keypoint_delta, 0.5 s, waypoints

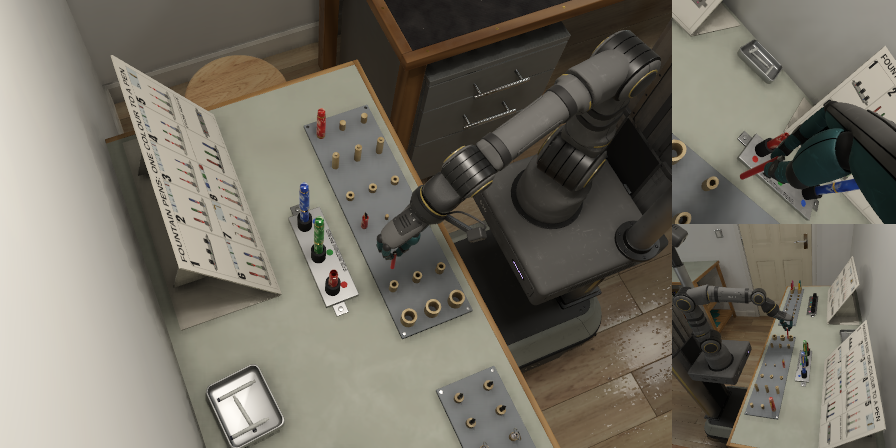R 135 1144 491, 1 100 0, -93 1 -38, 0, tips 13 32 105, 14 47 106, 6 37 56. Base. Camera 2148, 3 90 43, 100 -3 0

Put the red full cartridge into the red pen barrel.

R397495487498500500498500500t500506498i501493498m500500500 B500500500
